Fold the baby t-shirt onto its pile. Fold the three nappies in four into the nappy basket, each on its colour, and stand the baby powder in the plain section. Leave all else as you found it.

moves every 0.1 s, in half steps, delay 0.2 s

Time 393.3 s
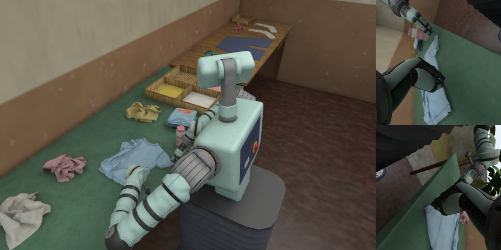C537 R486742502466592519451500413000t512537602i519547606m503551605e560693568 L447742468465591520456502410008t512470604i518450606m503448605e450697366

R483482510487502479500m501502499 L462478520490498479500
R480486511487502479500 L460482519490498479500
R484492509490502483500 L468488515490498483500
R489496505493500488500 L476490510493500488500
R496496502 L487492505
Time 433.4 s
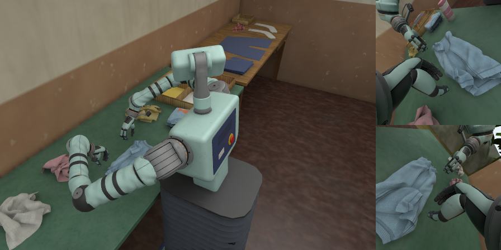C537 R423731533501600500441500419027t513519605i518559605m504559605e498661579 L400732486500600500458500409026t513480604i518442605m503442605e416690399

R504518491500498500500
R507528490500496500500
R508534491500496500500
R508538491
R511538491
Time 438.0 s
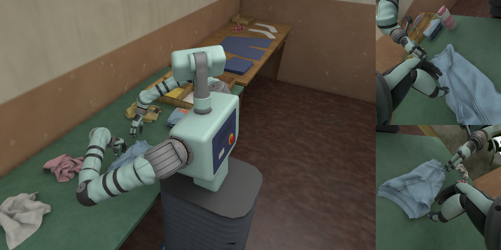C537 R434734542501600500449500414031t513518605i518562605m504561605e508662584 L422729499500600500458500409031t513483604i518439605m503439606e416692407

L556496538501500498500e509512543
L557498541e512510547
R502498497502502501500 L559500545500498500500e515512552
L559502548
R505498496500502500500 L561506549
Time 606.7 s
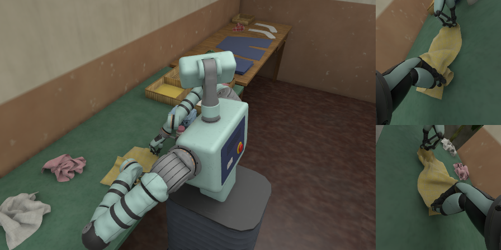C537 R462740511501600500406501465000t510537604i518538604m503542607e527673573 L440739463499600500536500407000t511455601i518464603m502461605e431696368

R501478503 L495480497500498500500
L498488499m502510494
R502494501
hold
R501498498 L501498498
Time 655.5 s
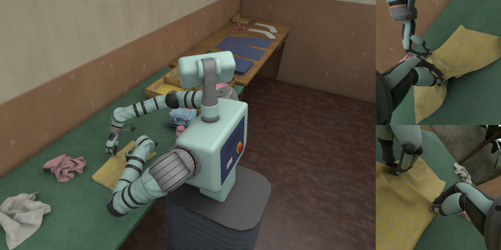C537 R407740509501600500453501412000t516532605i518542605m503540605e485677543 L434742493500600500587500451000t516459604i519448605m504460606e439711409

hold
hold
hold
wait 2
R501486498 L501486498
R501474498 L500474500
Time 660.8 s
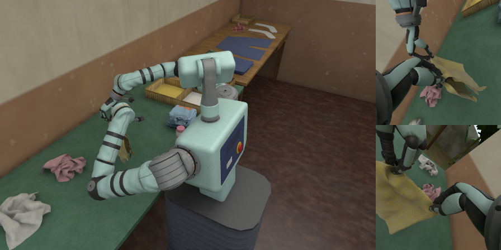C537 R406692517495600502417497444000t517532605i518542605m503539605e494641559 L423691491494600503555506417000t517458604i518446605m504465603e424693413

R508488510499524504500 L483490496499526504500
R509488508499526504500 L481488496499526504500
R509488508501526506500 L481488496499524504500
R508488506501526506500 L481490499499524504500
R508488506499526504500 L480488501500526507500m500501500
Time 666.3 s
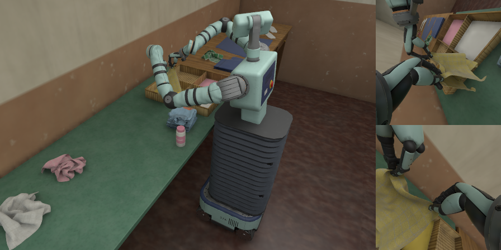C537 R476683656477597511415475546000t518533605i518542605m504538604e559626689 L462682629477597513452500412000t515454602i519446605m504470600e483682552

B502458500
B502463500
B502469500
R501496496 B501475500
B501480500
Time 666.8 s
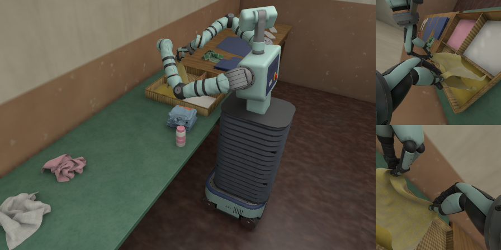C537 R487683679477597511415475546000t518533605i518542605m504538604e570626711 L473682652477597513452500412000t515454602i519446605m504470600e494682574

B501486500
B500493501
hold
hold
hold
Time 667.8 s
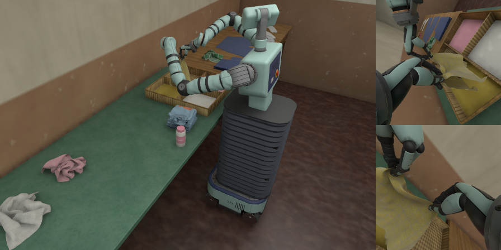C537 R491682687478597511415475546000t518533605i518542605m504538604e574626720 L477682660477597513452500412000t515454602i519446605m504470600e499682583

hold
hold
hold
hold
hold
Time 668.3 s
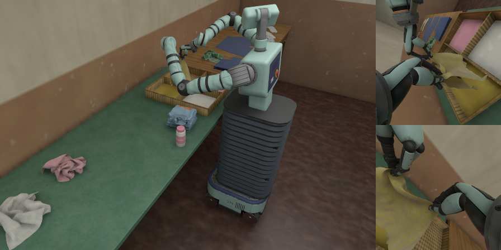C537 R491682687477597511415475546000t518533605i518542605m504538604e574626720 L477682660477597513452500412000t515454602i519446605m504470600e499682583

hold
hold
hold
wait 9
R499496502 L499498502
R494496505498500499500 L494498505498500499500
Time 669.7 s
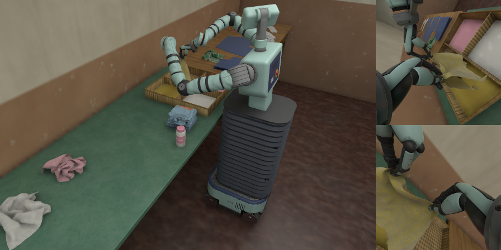C537 R491682687477597511415475546000t518533605i518542605m504538604e574626720 L477682660477597513452500412000t515454602i519446605m504470600e499682583

R490498508498500496500 L490496508498500496500
R488498511 L488496511498500496500
R487498513497500498500 L487496513
R487498513497500498500 L487496513498500499500
R492498509499500497500 L489496509498500496500
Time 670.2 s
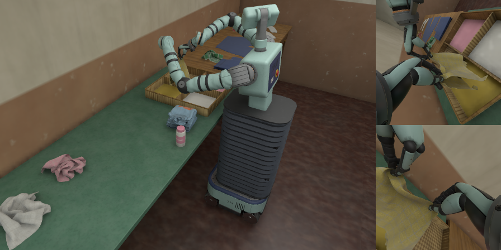C537 R488683689480597510414477546000t518533605i518542605m504538604e574626720 L474682662480597511452500412000t515454602i519446605m504470600e498680585

R494496505 L494496505
R496496502500500500500
hold
R504496498
hold
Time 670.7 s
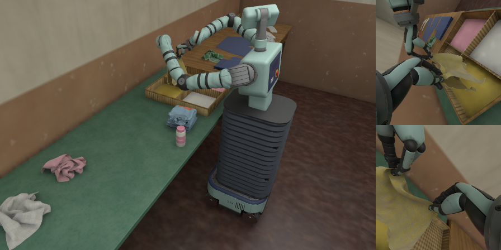C537 R486683691482598509414480547000t518533605i518542605m504538604e573628719 L471682664482598510452500412000t515454602i519446605m504470600e498677588

hold
hold
R501500498 L501502498
R501514498e492538509 L501514498e488504489
R500532500498500499500e489572519 L501532498e474514478
R499548502e488588521 L498546499498500499500e470526477
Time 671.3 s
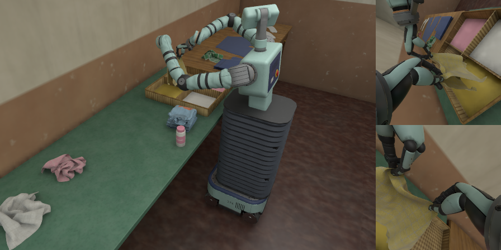C537 R486683691482598509414480547000t518533605i518542605m504538604e573628719 L471683664481598510452500412000t515454602i519446605m504470600e498677588

R497554501e486590520 L499552502e473532479
R501546498e486580517 L500546500e475532483
R504536498e487568515 L504534498e476530486
R507534497e487568515 L505532496e476530486
R504530498e485570514 L505530496e475526488
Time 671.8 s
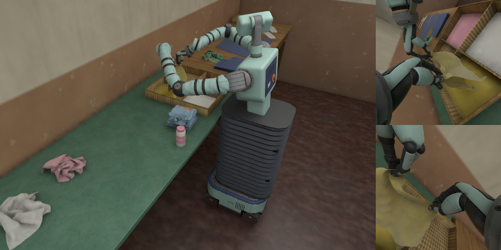C537 R485696691482598508414481547000t518533605i518542605m504538604e570649725 L471696664482598509452499412000t515454602i519446605m504470600e491684582

R504520498e487564513 L504520498e473518489
R504502498502500501500e490542508 L504502498502500501500e481500492
Re494518501 L504492498e493492495
hold
hold
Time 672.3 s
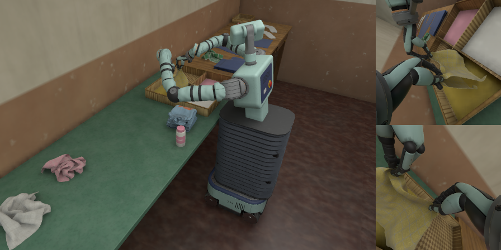C537 R485704691482598508414480547000t518533605i518542605m504538604e568665729 L471703664481598510452499412000t515454602i519446605m504470600e485689577

hold
hold
hold
hold
hold
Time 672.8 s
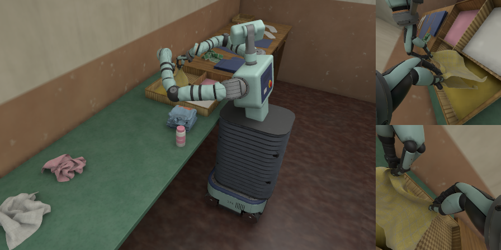C537 R486703691482598509414480547000t518533605i518542605m504538604e568665729 L471702664481598510452500412000t515454602i519446605m504470600e485688577

hold
hold
hold
hold
hold
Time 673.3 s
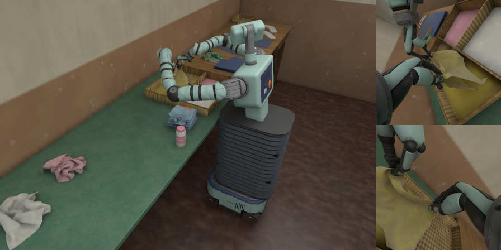C537 R486703691482598509414480547000t518533605i518542605m504538604e568665729 L471702664481598510452500412000t515454602i519446605m504470600e485688577

hold
hold
hold
hold
hold
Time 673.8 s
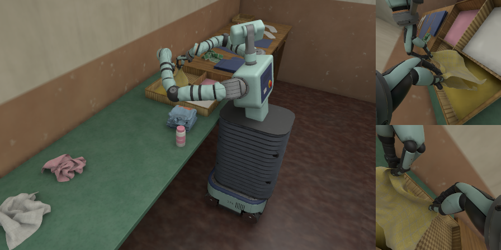C537 R486703691482598509414480547000t518533605i518542605m504538604e568665729 L471702664481598510452500412000t515454602i519446605m504470600e485688577

hold
hold
hold
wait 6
R512496493499500497500 L512498493499500497500
R522496489498500496500 L521500487
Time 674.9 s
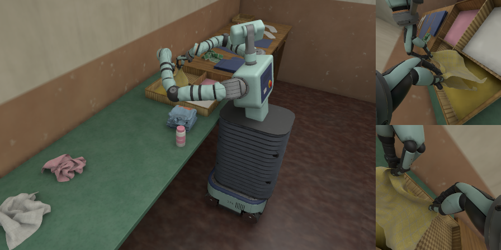C537 R486703691482598509414480547000t518533605i518542605m504538604e568665729 L471702664481598510452500412000t515454602i519446605m504470600e485688577

R528498483496500495500 L530500481498502496500
R530500481496500492500 L535500480497502493500
R527502485495500489500 L531502483497500493500
R522504489495502489500 L523506487497500493500
R513508492495502489500 L515510493
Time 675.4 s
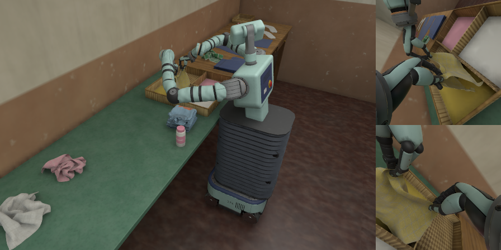C537 R492703688487599506413486547000t518533605i518542605m504538604e569663729 L478703660485598509451500413000t514454602i519446605m504470600e484689573

R506510495495500489500 L508512498498500496500
R501518498493500488500 L504520501
R500526500493500488500 L500528500
R499526502496500492500 L497528501
R496524502498500496500 L496522502
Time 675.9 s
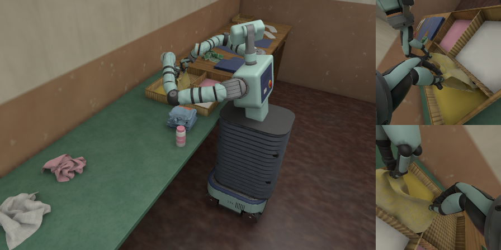C537 R494708686497600501412497548000t518533605i518542605m504538604e568663729 L480708659488599507451500413000t514454602i519446605m504470600e485692571

R489520505 L491518506
R484518509 L486518510
R482518512 L480518511
R479518513 L480516511
R479518513 L480516511
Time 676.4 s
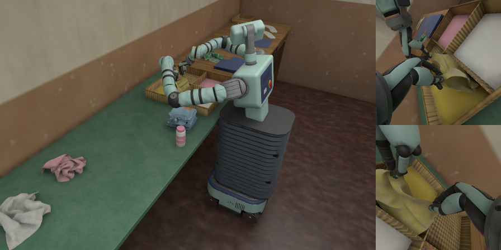C537 R491715688501600499412501548000t518533605i518542605m504538604e566668728 L477715661489599507451500413000t514454602i519446605m504470600e486696572

R482516509 L480516511
R483516510 L482514509
R483516510 L483514510
R483514510 L483516510
R483514510 L483516510
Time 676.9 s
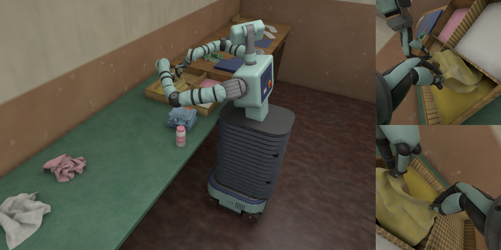C537 R485720691501600499412501548000t518533605i518542605m504538604e565672727 L471720664489599507451501413000t514454602i519446605m504470600e487697576

R483516510 L483516510
R484516509 L484516509
R487512505 L487512505
R492506504 L491506503
hold
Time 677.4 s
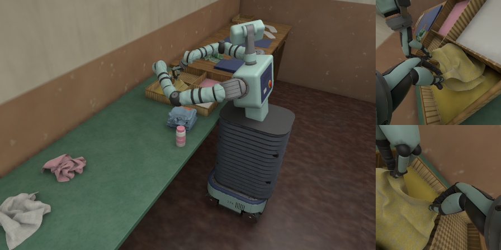C537 R480725694501600499412501548000t518533605i518542605m504538604e563676725 L466725667489599507451500413000t514454602i519446605m504470600e488699581

hold
hold
L503498499
hold
hold
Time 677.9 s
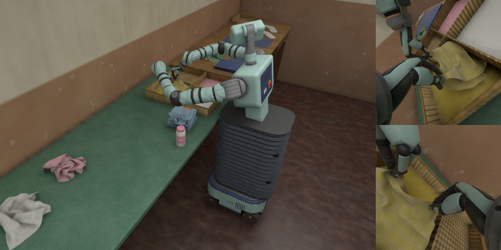C537 R479726694500600499412500548000t518533605i518542605m504538604e562677725 L465726667488599507451500413000t514454602i519446605m504470600e488699582

hold
R501496498
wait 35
R496500502 L494496501
R491502506 L489498505502498501500
R487502508 L485500507502496501500
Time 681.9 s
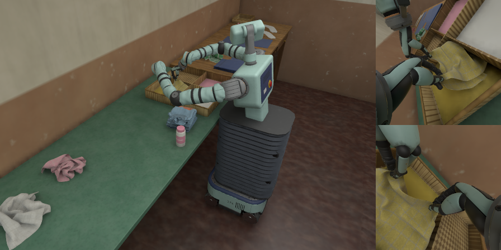C537 R479726695500600499412500548000t518533605i518542605m504538604e562677724 L465726668488599507451500413000t514454602i519446605m504470600e488699582

R483504510 L482502509503496502500
R480506511 L480504508503496502500
R480506511500498500500 L482506509501494503500
R482506509 L482506509502494504500
R484506513 L481506506502496504500
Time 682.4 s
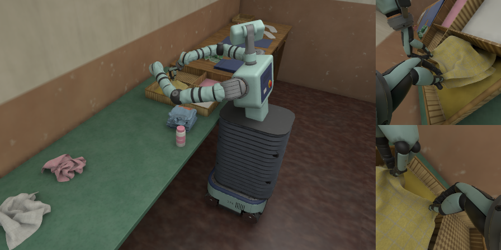C537 R474728697501600499412501548000t518533605i518542605m504538604e560679722 L459728670487599508454502411000t514454602i519446605m504470600e489698585

R485508511 L483506508503496502500
R483508510 L482506509503496502500
R482508509 L480508511501496503500
R482510509 L482510512501496503500
R482512509 L483512510502498504500
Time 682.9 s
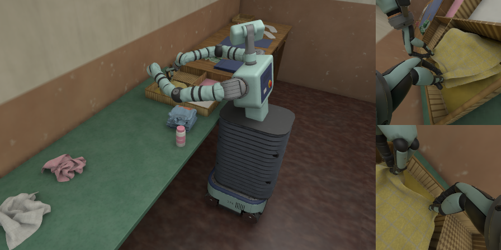C537 R468731701501600499412501547000t518533605i518542605m504538604e558681719 L453731673485598510458502409000t514454602i519446605m504470600e490698589

R482512509 L484512509502498504500
R484512509 L485514507503496502500
R488514507 L488516507
R493516507 L491516503501498503500
R495518504 L496516502
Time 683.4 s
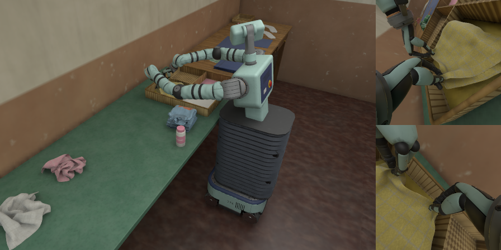C537 R463735703501600499412501547000t518533605i518542605m504538604e555684715 L448735676483598511460503408000t514454602i519446605m504470600e492696596

R497520501 L499518502
R499520502 L500520500
R500516500 L501516498
R501512498 L505508496
L507502497
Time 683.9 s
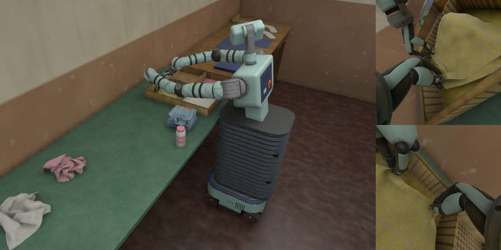C537 R461742705501600499412501547000t518533605i518542605m504538604e554687712 L446741677482598511461503408000t514454602i519446605m504470600e494695601

L505498496
hold
hold
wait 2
L508494496
L509494494
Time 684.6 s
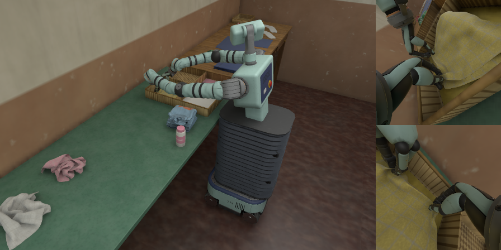C537 R461743705500600499412501547000t518533605i518542605m504538604e553688712 L446743677482598511461503408000t514454602i519446605m504470600e494695601

hold
hold
hold
hold
hold
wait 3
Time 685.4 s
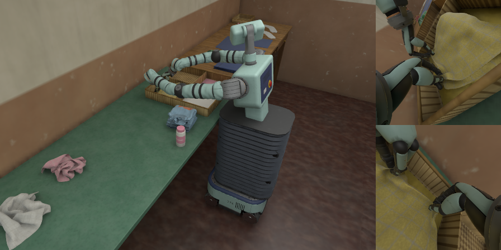C537 R461743705500600499412501547000t518533605i518542605m504538604e553688712 L446743677482598511461503408000t514454602i519446605m504470600e494696600

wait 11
R508488496 L508488496
R512478493 L512478493
R513470492 L515468493498502499500
R514464490 L517462492
R516460491 L518460491499502497500
R518460491498502499500 L520462489499504497500
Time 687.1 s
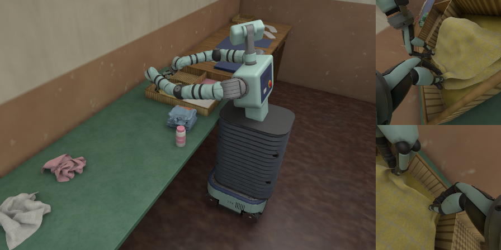C537 R462739703500600499412501547000t518533605i518542605m504538604e554687714 L448738676482598510460502408000t514454602i519446605m504470600e493697597

R520462489e505478511 L520464489
R520464489e505478511 L520464489498502499500
R520462489500500500500e506482509 L520464489498502496500
R521464490e506484509 L518462491499504497500
R521462490 L520462489498504499500
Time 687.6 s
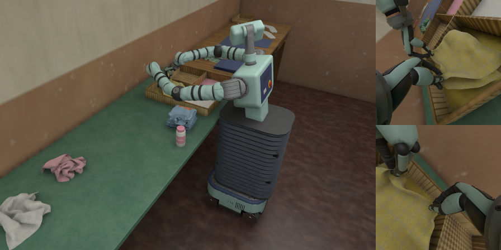C537 R467729701500600499412501548000t518533605i518542605m504538604e557681718 L452729674484598509458502409000t514454602i519446605m504470600e490696592

R520462489 L521466487498504499500
R520462489 L522464489499504497500
R521464487 L521464487499504497500
R521464487 L521464487498504499500
R520464489 L521462487498504499500
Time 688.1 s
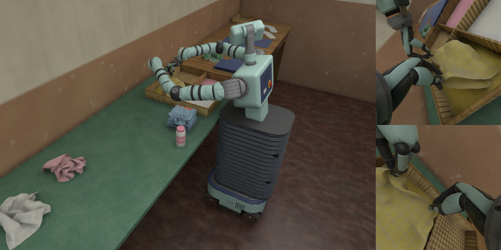C537 R472720698500600499412501548000t518533605i518542605m504538604e559675721 L457719671486599509455501411000t514454602i519446605m504470600e488694588

R520462492 L518460491499504497500
R518460491 L516460494499502497500
R516460491502500501500 L515460493498502499500
R515458493502500504500 L515460493
R516460491502500504500 L515460493
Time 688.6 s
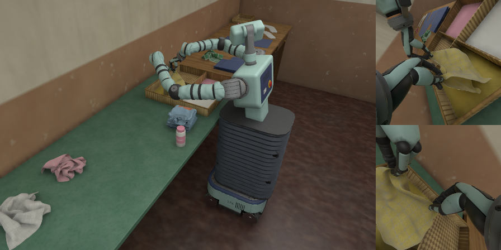C537 R477710696500600499412500548000t518533605i518542605m504538604e561670724 L462710669487599508452501412000t514454602i519446605m504470600e487690585

R513460492502500504500 L512462493
R512460493502500504500 L512462493
R512460493502500504500 L512460493
R510458492502500504500 L512458493
R509460494502500504500 L510458492
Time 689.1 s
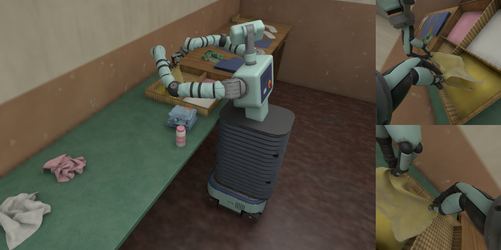C537 R480700694496600501412496548000t518533605i518542605m504538604e563664725 L465699667487599508452501413000t514454602i519446605m504470600e485685584

R507468497 L507466493
R506476499502500501500 L505476496
R504486501502500501500 L504486498
hold
hold
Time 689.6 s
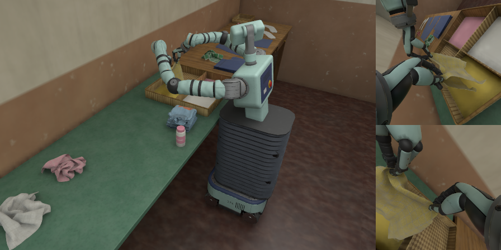C537 R481692693493600503413493548000t518533605i518542605m504538604e564659725 L466691666487599508451501413000t514454602i519446605m504470600e485680584

hold
hold
hold
L500498500
hold
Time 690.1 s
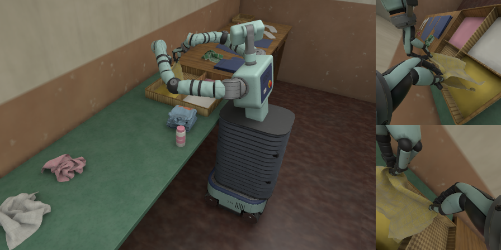C537 R481692694493600503413492548000t518533605i518542605m504538604e565659725 L467691666487599508451501413000t514454602i519446605m504470600e485680584

hold
hold
hold
hold
hold
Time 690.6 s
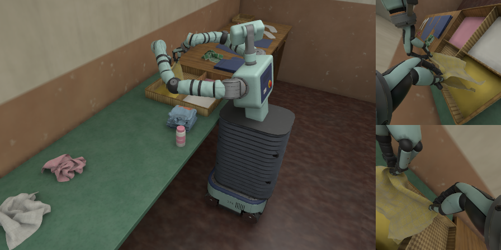C537 R481692694493600503413492548000t518533605i518542605m504538604e565659725 L466691666487599508451501413000t514454602i519446605m504470600e485680584

hold
hold
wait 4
R504490498 L503492499
R504474498501500503500e503482495 L504476501e508476506
R504458498e508466488 L506458499e515452503
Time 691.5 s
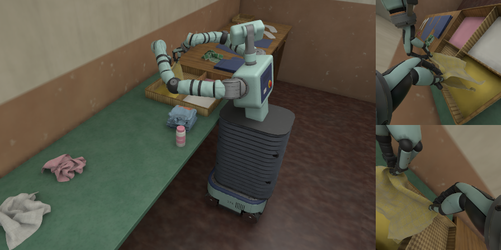C537 R481692694493600503413492548000t518533605i518542605m504538604e565659725 L466691666487599508451501413000t514454602i519446605m504470600e485680584

R507444497e507456486 L507444497501500503500e519440504
R508446496e506462485 L507446497e519444508
R504456498e505468486 L501456498e519452511
R499464502e505470486 L498462499e519458511
R499466502e503470485 L499464502e519458511
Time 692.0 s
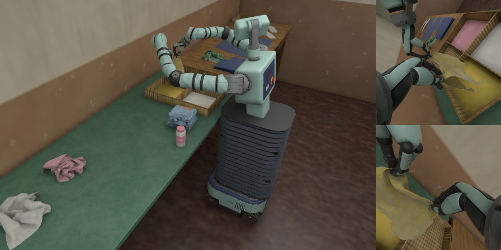C537 R482680693492600504413491548000t518533605i518542605m504538604e567649723 L467680666487599508451500413000t514454602i519446605m504470600e488667584

R500464500e502472487 L500466500e518458512
R502470501500500500500e502478487 L501472498e518464512
R501486498e500492490 L503486499501500498500e515478513
hold
R500502500 L500502500
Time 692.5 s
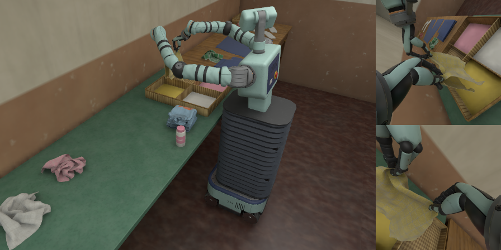C537 R481671694492600503413492548000t518533605i518542605m504538604e569641719 L466671666487599508451500413000t514454602i519446605m504470600e493656586

R500498500500500500500
hold
hold
hold
hold
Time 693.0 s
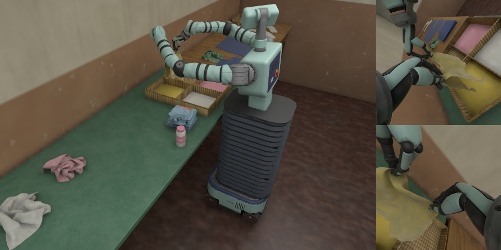C537 R481672694493600503413492548000t518533605i518542605m504538604e569641719 L466672667488599508451501413000t514454602i519446605m504470600e493655587

B500503500
B499509500
L501496496 B499515500
B499521500
B499527501
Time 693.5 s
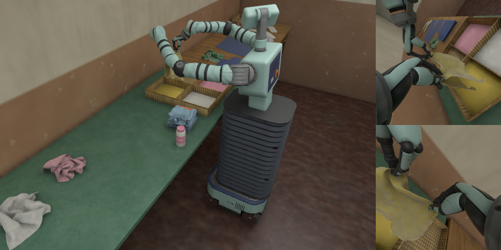C537 R481672693492600503413492548000t518533605i518542605m504538604e568641717 L466672666487599508451501413000t514454602i519446605m504470600e493655585

B498533501
B497539500
B497544500
B498549501
B497554501
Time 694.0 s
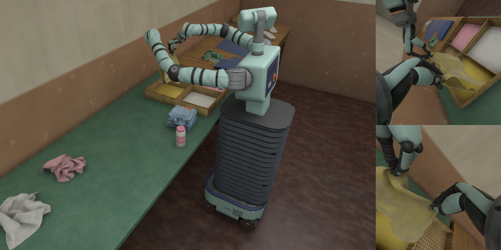C537 R473672678492600503413492548000t518533605i518542605m504538604e561641703 L458672651488599508452501413000t514454602i519446605m504470600e486655570

B497558501
B497561501
B496564501
B496567501
B496569501
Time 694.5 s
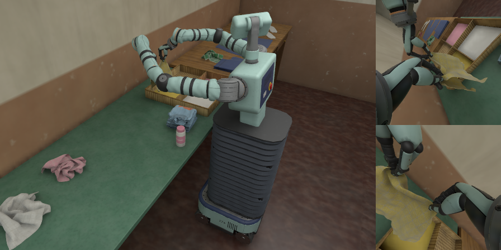C537 R460672650492600503412492547000t518533605i518542605m504538604e547641676 L445672623488599508452501412000t514454602i519446605m504470600e473655543

B496571501
B496572501
B496572501
B495572501
B495572501
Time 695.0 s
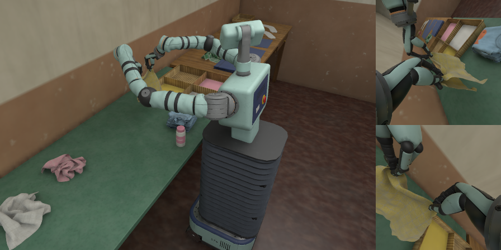C537 R443672615492600503412492547000t518533605i518542605m504538604e531641641 L429672587488599508452501412000t514454602i519446605m504470600e456655508

B496570501
R503496499 B496568501
B496567501
B497564501
B497560501
